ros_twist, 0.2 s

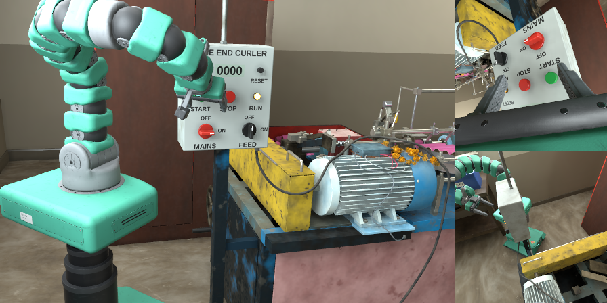R 120 -338 1026, 77 31 -57, -34 94 5, 81. Camera -767 -915 1229, 83 48 -29, 51 -86 4

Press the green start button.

twist: {linear: {x: -0.016, y: -0.007, z: -0.004}, angular: {x: 0.00, y: -0.03, z: -0.01}}
gripper: {position: 0.110}
